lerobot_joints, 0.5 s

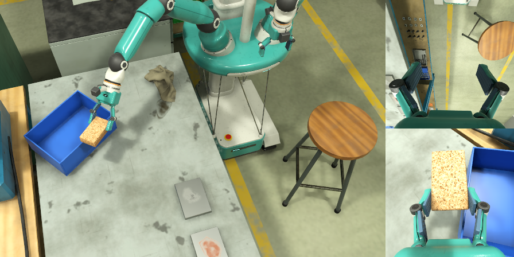R joints 52 24 74 8 18 157, 478 -749 1024, 59 -50 -64, -67 -75 -3, 61. L joints -45 39 56 -14 99 44, 434 -63 1152, 0 0 -100, 0 100 0, 96. Torso joints 505. Camera 1357 -680 2222, -53 17 -83, 30 96 1
{"right_j1.pos": 51.9, "right_j2.pos": 23.9, "right_j3.pos": 73.7, "right_j4.pos": 7.7, "right_j5.pos": 17.8, "right_j6.pos": 157.1, "right_grip.pos": 63, "left_j1.pos": -44.6, "left_j2.pos": 38.8, "left_j3.pos": 56.1, "left_j4.pos": -14.3, "left_j5.pos": 99.2, "left_j6.pos": 44.0, "left_grip.pos": 100, "t1.pos": 505.0}

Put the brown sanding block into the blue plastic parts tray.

{"right_j1.pos": 57.5, "right_j2.pos": 29.4, "right_j3.pos": 58.7, "right_j4.pos": 5.9, "right_j5.pos": 27.5, "right_j6.pos": 159.5, "right_grip.pos": 47, "left_j1.pos": -44.6, "left_j2.pos": 38.9, "left_j3.pos": 56.0, "left_j4.pos": -14.3, "left_j5.pos": 99.3, "left_j6.pos": 44.0, "left_grip.pos": 100, "t1.pos": 505.0}
